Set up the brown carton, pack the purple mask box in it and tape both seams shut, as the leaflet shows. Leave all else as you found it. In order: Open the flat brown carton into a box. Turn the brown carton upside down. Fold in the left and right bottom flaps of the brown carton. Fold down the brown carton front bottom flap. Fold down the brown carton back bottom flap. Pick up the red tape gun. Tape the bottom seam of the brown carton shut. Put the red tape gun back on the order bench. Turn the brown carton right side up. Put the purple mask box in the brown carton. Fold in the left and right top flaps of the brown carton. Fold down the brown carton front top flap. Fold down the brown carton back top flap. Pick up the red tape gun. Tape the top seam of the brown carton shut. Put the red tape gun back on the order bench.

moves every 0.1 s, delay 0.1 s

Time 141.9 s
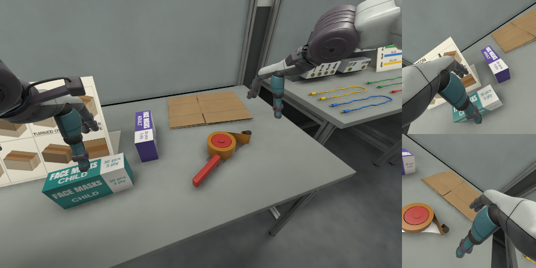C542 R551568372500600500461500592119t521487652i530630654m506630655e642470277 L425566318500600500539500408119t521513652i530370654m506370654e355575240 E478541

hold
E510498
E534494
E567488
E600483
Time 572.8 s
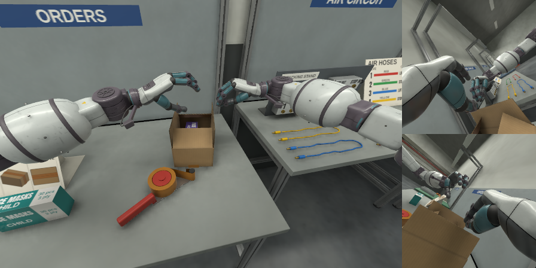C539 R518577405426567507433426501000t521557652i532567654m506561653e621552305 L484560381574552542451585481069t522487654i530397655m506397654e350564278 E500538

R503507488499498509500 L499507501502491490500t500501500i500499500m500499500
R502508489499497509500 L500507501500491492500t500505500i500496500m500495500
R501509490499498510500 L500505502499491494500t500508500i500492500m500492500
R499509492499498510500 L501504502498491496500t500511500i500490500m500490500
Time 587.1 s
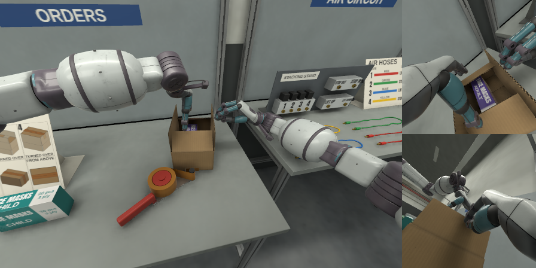C539 R516590397405532501468405500000t521557651i532567654m506561653e617580299 L480587393500600500499500400119t521521648i530365651m506362651e379534309 E500538

L500513498
L500513499
L500512500e500502500
L500512501
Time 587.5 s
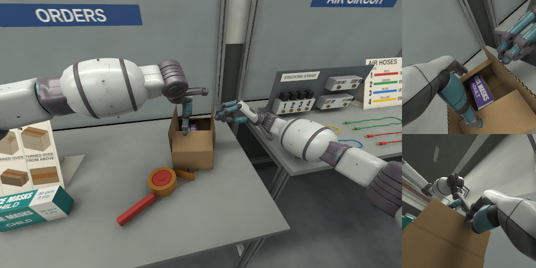C539 R516590397405532501468405500000t521557651i532567654m506561653e617580299 L480593392500600500499500400119t521521648i530365651m506362651e378537309 E500538

L500512502t500497501i500501499m500503501
L500512503t500496502
L500512503t500499501i500503501m500502501
L500513503m500504502
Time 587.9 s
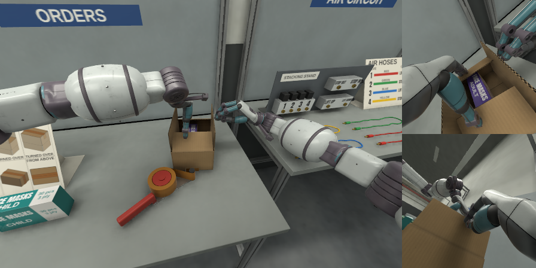C539 R516590397405532502468405500000t521557651i532567654m506561653e617580300 L480597393500600499499499400119t521520648i530368653m506364651e379538309 E500538

L500513503t500493502i500504502m500502501
L500512503t500491503i500503501m500503501
L500512502t500490503i500503501m500502500
L500511502t500490503i500503501m500503501
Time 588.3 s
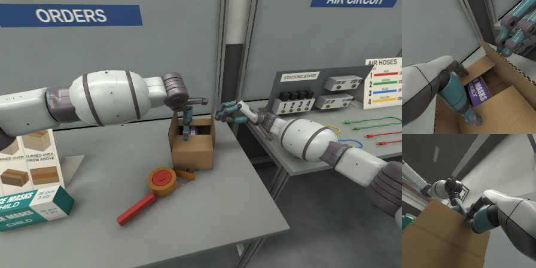C539 R516590397405532502468405500000t521557651i532567654m506561653e617580300 L480601394500600500499500400119t521517650i529374655m506367653e379541309 E500538

L500511502t501490503m500503501
L500510502t501491502i500502501
L500509501t501490503m500504502e501500500
Lt500495502i500498500m500503502
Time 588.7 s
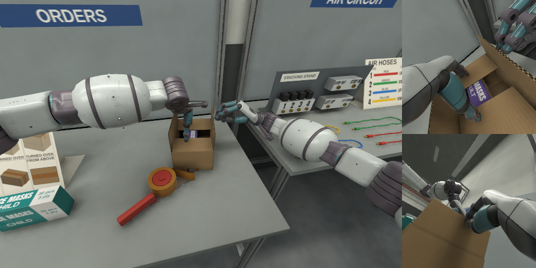C539 R516590397405532502468405500000t521557651i532567654m506561653e617580300 L480604395500600500499500400116t521510652i529378656m506370653e379543310 E500538

Lt500499501i500496499m500502501
L500507500t500502500i500496499m500500501
Lt500503499i500497499
Lt500504499i500497499
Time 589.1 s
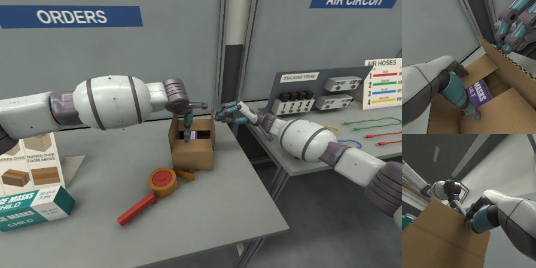C539 R516590397405532502468405500000t521557651i532567654m506561653e617580300 L480605395500600501500501400115t521508654i529374655m506371654e379543310 E500538

Lm500499500
hold
Lt500503499i500497499
Lt500503499
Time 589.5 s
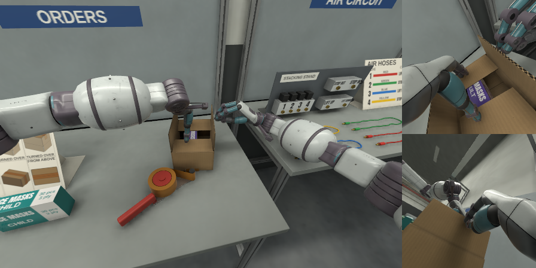C539 R516590397405532502468405500000t521557651i532567654m506561653e617580300 L480605395500600501500501400117t521510653i529373654m506371654e379543310 E500538

hold
Lt500503499
hold
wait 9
R496501501 L500507500
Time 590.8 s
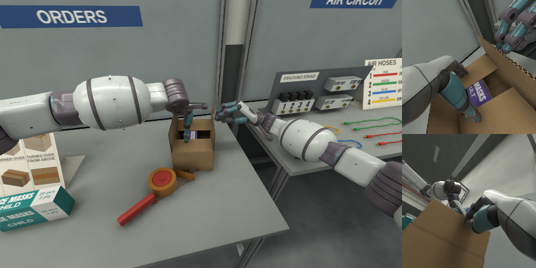C539 R516590397405532502468405500000t521557651i532567654m506561653e617580300 L480605395500600501500501400119t521512652i529371654m506371654e379543310 E500538

R492501502 L500508500
R491501502
R493501501
R492500501500500498500
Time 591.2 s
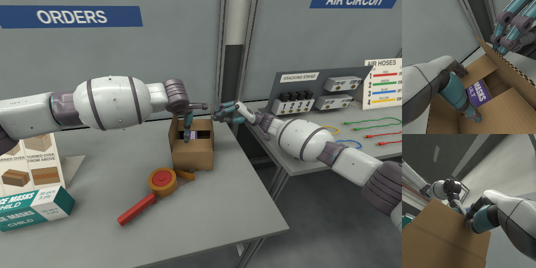C539 R513590397405532501468405500000t521557651i532566654m506561653e615581301 L480605395500600502500502400119t521512652i529371654m506371654e379543310 E500538

R490500501500500496500
R488499501500500494500
R487500501500500493500
R485501501500500492500
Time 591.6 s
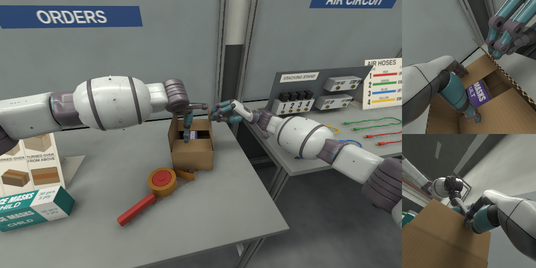C539 R510590397407537501463407500000t521557652i532566654m506561653e615579302 L480605395500600502500502400119t520512652i529371654m505371653e379543310 E500538

R483503501500500491500
R482504502500500490500
R482506502500500490500
R482507502500501490500
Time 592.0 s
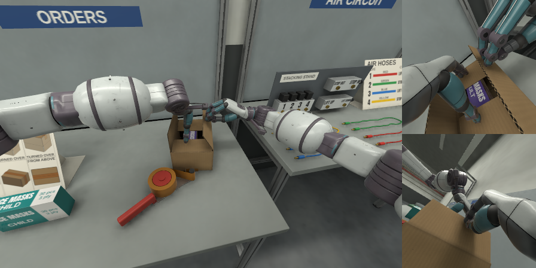C539 R504591397413549501451413500000t521557652i532566654m506561653e615573304 L480605395500600502500502400119t520512652i529371654m505371653e379543310 E500538

R483509502499501490500
R485509501499500490500
R487510501500500490500t504523489
R489510501500500490500
